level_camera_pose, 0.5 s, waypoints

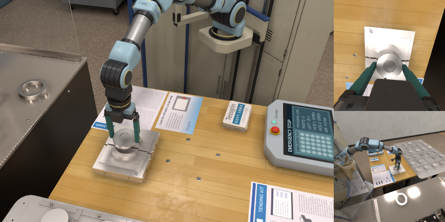R -141 764 730, 0 100 0, -97 0 25, 75. Camera 847, 0 67 74, 100 1 0
R465691432500600500403500525075

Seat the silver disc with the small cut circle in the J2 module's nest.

R466692432500600500403500525064
